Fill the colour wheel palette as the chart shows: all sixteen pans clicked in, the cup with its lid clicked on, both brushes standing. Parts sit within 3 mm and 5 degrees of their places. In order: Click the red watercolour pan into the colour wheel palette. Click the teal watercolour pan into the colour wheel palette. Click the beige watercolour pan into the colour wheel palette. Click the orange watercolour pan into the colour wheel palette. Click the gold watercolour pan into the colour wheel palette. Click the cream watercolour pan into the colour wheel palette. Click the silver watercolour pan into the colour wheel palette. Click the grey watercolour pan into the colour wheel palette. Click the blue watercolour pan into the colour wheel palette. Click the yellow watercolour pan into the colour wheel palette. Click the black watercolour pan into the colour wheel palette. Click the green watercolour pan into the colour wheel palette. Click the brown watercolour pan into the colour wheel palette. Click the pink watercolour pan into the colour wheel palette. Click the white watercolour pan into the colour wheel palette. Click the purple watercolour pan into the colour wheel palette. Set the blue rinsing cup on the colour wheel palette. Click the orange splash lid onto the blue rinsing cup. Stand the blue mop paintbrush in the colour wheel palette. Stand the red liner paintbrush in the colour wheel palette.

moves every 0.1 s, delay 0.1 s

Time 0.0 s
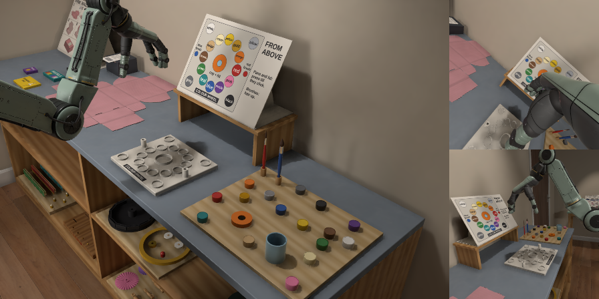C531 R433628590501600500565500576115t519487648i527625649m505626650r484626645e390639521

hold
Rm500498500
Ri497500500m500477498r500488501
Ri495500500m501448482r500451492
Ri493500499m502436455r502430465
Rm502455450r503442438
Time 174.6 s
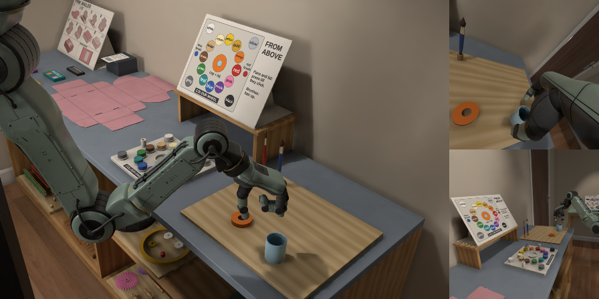C531 R528676470503600501599497512045t519512649i519599650m508553589r487548579e429670458

R511513488499502499500
R505509495499502499500
R501504499
hold
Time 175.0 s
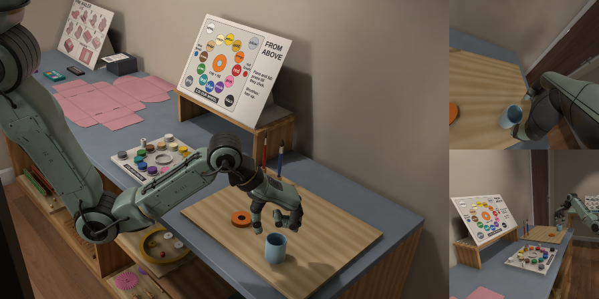C531 R535680463504600500600496508045t519512649i519599650m508553589r487548579e431669456

R500500500
hold
hold
R501512500
R501524501
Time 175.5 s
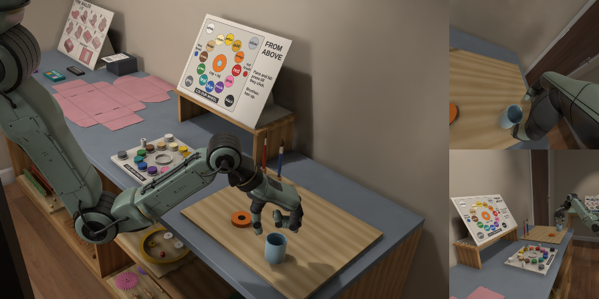C531 R535680463504600499600496508045t519512649i519599650m508553589r487548579e430669456

R500527501
R500523501t500503500i500499500
R500514501t500506500i500495500
Rt500509500i500492500
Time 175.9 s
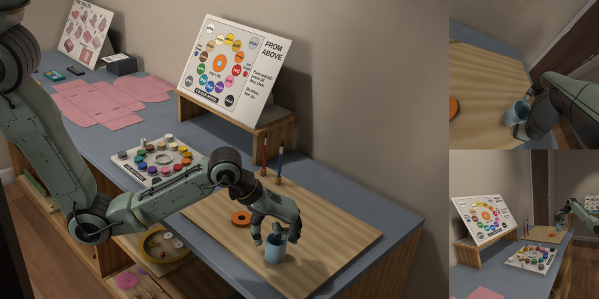C531 R535691464504600499600496508044t519513649i519599650m508553589r487548579e426671456

R500500500t500511500i500490500
Rt500502500i500498500
Rt501508499i501492499m500500498r500500498
Rt501514497i502485497m500500496r500500496
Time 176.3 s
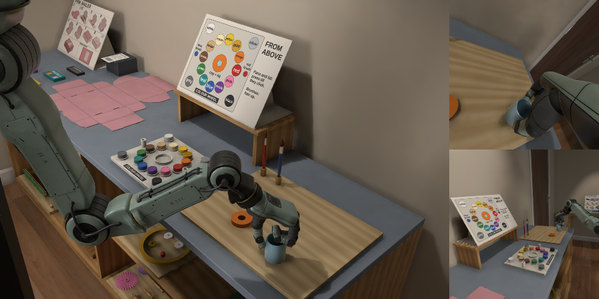C531 R535692464504600499600496508031t519522649i519591650m508553589r487548579e425671456

Rt502520496i503479496
R500498500m500500496r500500496
R500487500t501520496i502480496m500500496r500500497
R501475499m500500496r500500497
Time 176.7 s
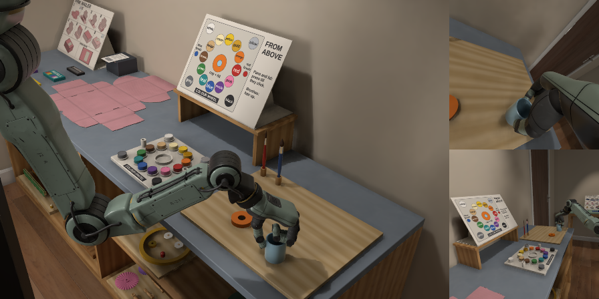C531 R535692464504600499600496508028t519524648i520588650m508553585r487548575e425671456

R500469500t502520496m500500496r500501497
R499471500
R500482500t502519496i503482496m500500497r500501497
R500494500t502519497i503482497m500500497r500501497
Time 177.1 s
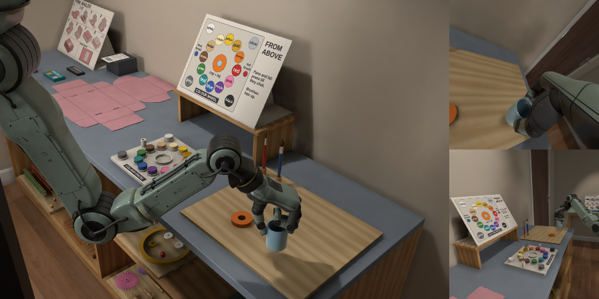C531 R535680464505600499600495508028t519524648i519588650m508553580r487549571e431669456

hold
Rt502518497m500501498r500501498
R499499501t502517497i502483497r499502499
R495495508500499500500t501515497i501484497
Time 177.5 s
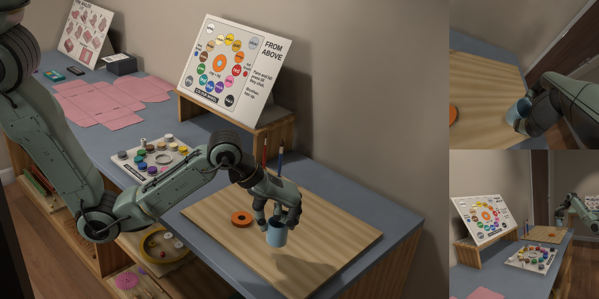C531 R535678464504600499600496508028t519524649i520589650m508553577r487550568e432669456

R489490517500498500500t501514497i501485497
R478490529500497500500t501514498i502486498
R469493540500496500500t501513498i502487498
R465495545500492501500
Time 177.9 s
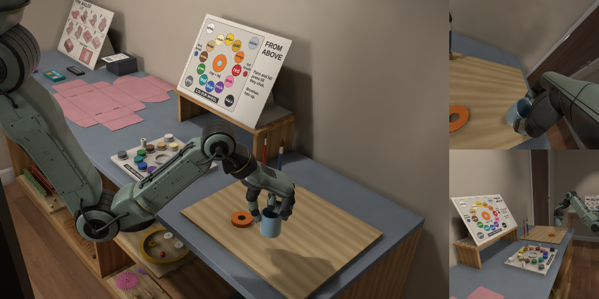C531 R529675471505600499599496510028t519524648i519589650m508554576r486552567e429670459

R464496546501487501500
R463497549501482501500
R461497552501479501500
R460497553501481501500
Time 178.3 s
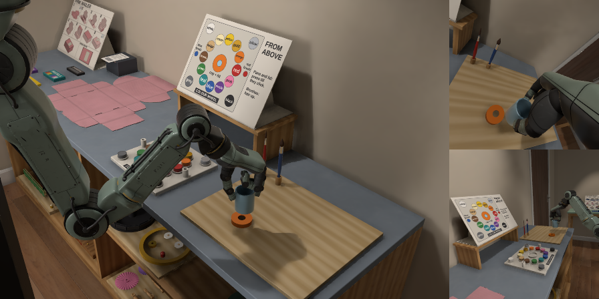C531 R513673491505600500596496528028t519524649i520589650m508554576r486552567e420672462

R461498552500483501500
R462499551501484501500
R462500550501485501500
R461501552501486501500
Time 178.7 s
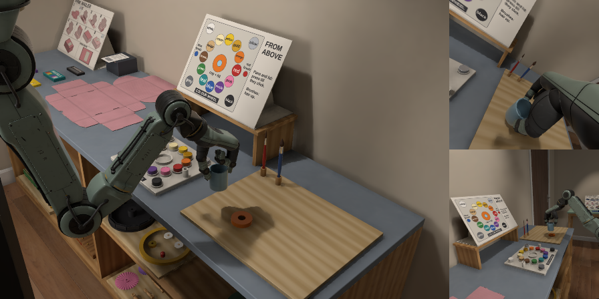C531 R495672514504600501585496553028t519524649i520589650m508554576r486552567e414673465

R461502553501486501500
R462503553501483501500
R463503552501481501500
R463503549501479501500
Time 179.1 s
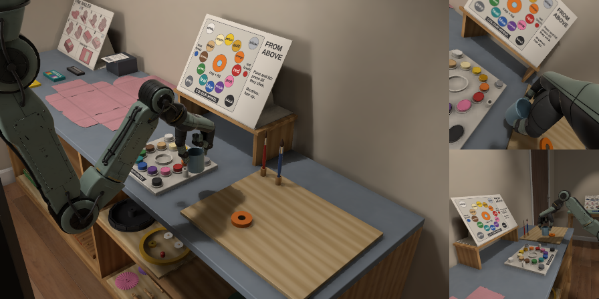C531 R477673536504600501571496570028t519524649i520589650m508554576r486552567e410674469

R463503546501479501500
R463506546501484501500
R464509547501491501500
R470510543502496501500
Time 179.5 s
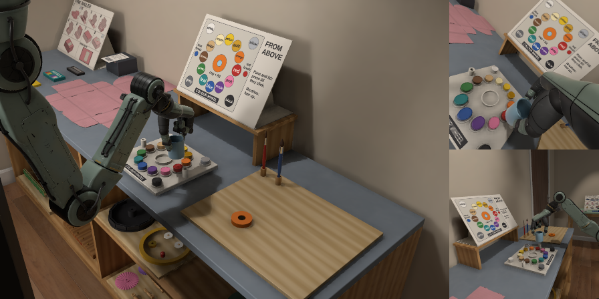C531 R461675557503600502548497587028t519524649i520589650m508554576r486552567e409673475

R478512535502497500500
R487513522501498500500
R493513512501498501500
R497508505
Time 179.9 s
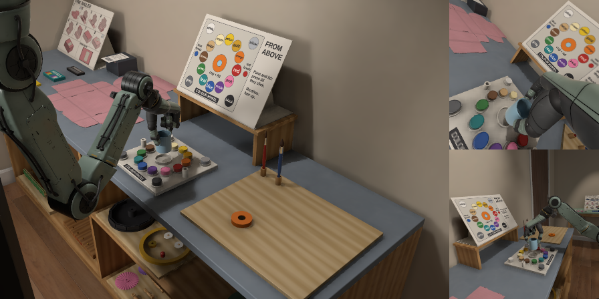C531 R450680571503600502544497590028t519524649i520589650m508554576r486552568e407672479

hold
R500500500
hold
hold
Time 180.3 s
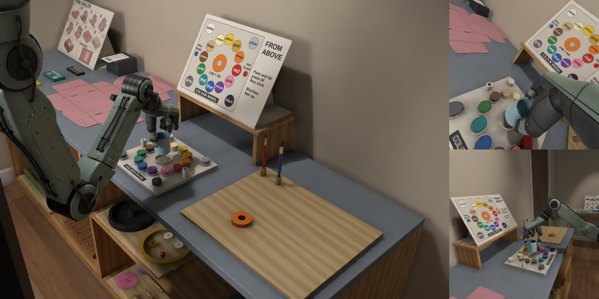C531 R449682573502600503543496590028t519524649i520589650m508554576r486552568e407672479

R500506500
R500512500
R499514499
R499512500
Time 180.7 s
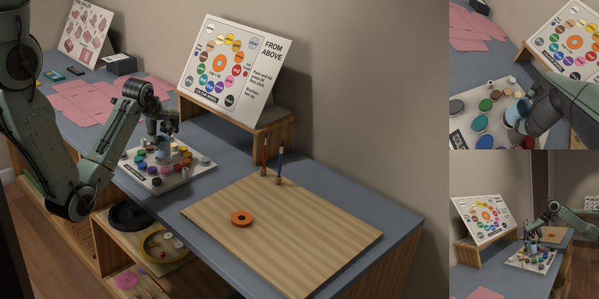C531 R449685573502600503543496590028t519524649i520589650m508554576r486552568e406673477

R500510500
R501507501
R500506500
R500505499
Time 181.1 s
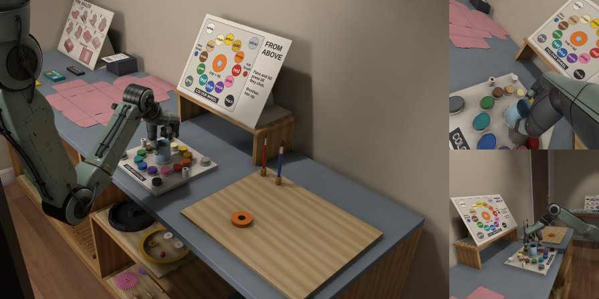C531 R449689573502600503543496590028t519524649i520589650m508554576r486552568e405673475

R500504499
hold
R499501500
R499501500
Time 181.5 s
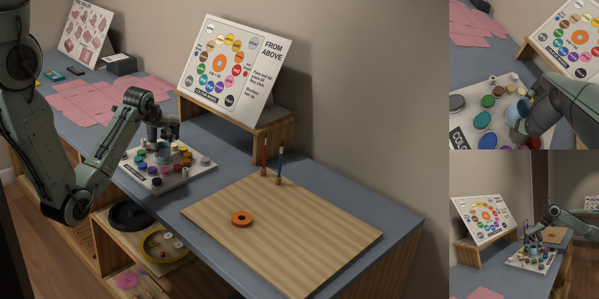C531 R449691573502600503543496590028t519524649i520589650m508554576r486552567e405674474

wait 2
Rt501506499i501493499
R500499500t500499500i500499500
R500498500i500501500
hold
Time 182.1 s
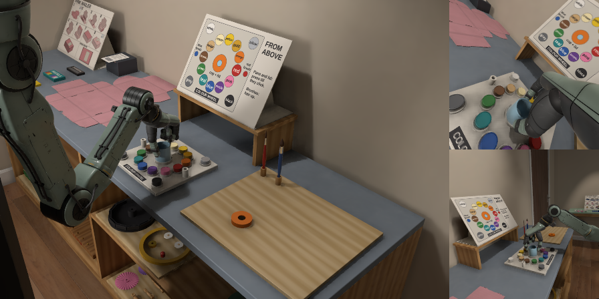C531 R449691573502600503543496590030t519523649i520589650m508554576r486552568e404674474

Rt500499500i500501500
R499499499i500501500
R499498499t500495500i500505500m500500501r500500501
R500496500t500493500i500507500m500499506r500498505
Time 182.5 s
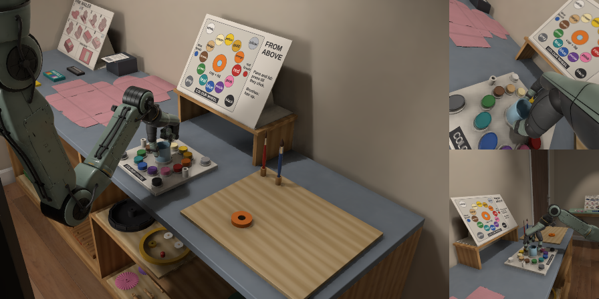C531 R449690573502600503543496590032t519521649i519591650m508554576r486552568e404674474

R500488501m500498509r500499506
R500480500t501500500i500499500m500498509r500499506
R504479495500501500500t500498500i500501500m500500507r501499506
R511483487500503500500t500495500i500505500r501498505
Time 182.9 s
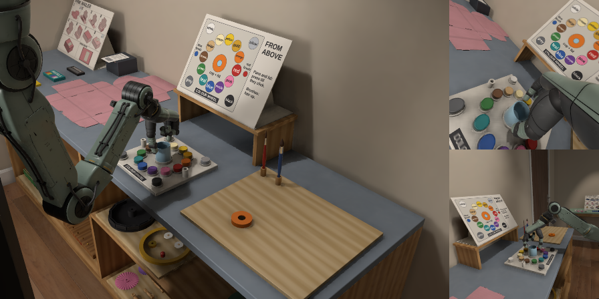C531 R449685573502600504543496590040t519515649i519597650m508552585r486551574e406673476

R523489474500503500500t500494500i500507500m499501503r501498504
R533495462499504500500r500499502
R539497456499512500500t500498500m500500501
R541498454499519500500
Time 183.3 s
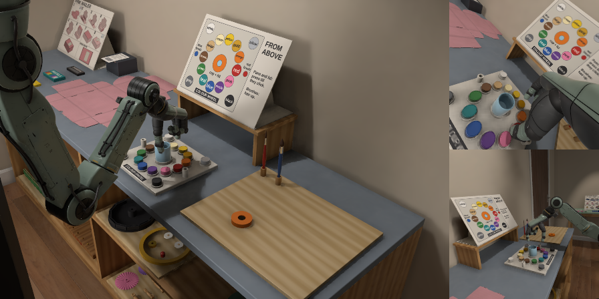C531 R458680562502600504547496588048t519511649i519602650m508553589r487548579e408673474

R542499451499520500500
R542500448499519500500
R541502447499517499500
R541504447499516499500
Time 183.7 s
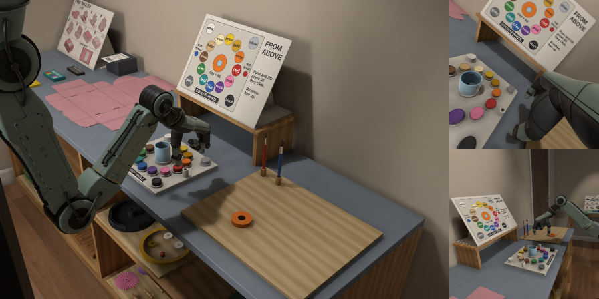C531 R477679541502600503570497571049t519510649i519603650m508552590r487548579e408674468

R541506448499518499500
R540508449499520500500
R539508451499518500500
R538508453498516499500
